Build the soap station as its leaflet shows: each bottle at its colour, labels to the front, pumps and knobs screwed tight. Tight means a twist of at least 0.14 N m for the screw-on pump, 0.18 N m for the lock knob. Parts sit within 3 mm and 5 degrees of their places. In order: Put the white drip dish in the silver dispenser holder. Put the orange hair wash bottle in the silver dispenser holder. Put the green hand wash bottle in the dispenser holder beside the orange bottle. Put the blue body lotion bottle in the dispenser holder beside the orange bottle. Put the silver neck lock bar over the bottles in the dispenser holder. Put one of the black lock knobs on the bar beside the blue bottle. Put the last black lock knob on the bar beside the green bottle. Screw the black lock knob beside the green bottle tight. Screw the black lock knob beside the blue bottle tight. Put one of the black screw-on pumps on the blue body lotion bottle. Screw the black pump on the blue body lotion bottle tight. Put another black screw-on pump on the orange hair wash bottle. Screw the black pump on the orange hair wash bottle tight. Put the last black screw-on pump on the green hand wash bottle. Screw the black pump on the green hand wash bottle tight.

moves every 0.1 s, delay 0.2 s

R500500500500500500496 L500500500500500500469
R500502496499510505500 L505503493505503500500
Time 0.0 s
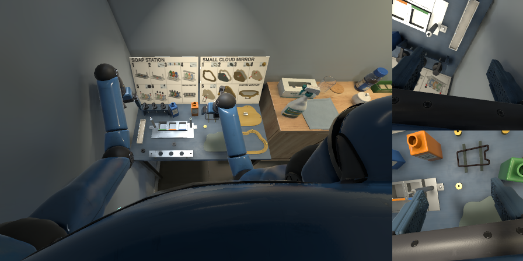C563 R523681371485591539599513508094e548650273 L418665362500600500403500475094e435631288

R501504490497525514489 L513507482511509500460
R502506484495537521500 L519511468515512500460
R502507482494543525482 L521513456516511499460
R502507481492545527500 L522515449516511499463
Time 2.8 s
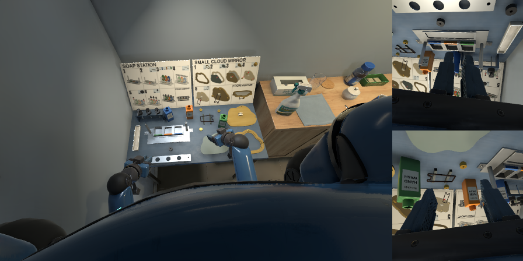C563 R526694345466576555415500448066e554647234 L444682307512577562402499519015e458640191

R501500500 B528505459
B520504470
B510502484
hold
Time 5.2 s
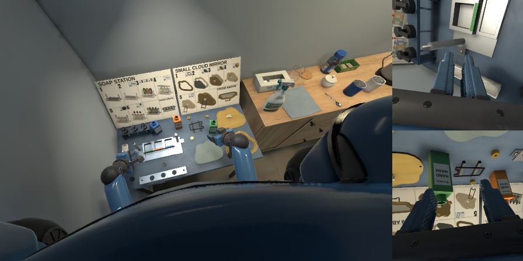C563 R526694345466577555415500448066e554646233 L418700316495579562527560425015e460646209

L478515506503455470500
L479514507504454470500
L480513507505455471500
L485511505505461475500
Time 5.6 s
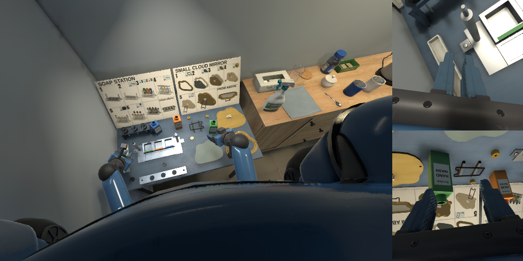C563 R526694345466577555415500448066e554646233 L409706319490579560584539462015e457649217

L490508503504469481500
L495504501502482490500
L499500500501494497500
hold
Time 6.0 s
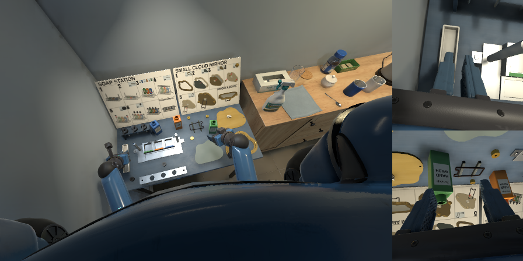C563 R526694345466577555415500448066e554646233 L402711321485580558597501523015e455650222

hold
L500512503500500500503
L499524506500500500497
L498523506
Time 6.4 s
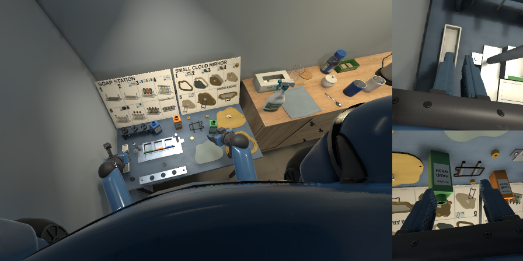C563 R526694345466577555415500448066e554647233 L401712321484580559597500525015e455650222

L499515505
L500507502
L500502500
hold
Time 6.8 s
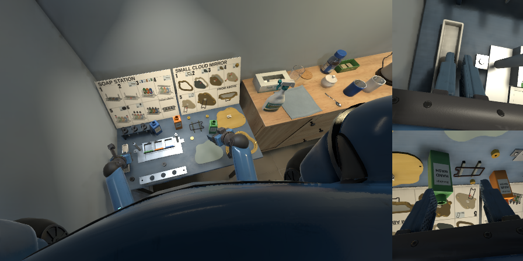C563 R526694345466577555415500448066e554646233 L401721324485580558597500525012e452650225

L500499500500500500487
hold
hold
L500500500
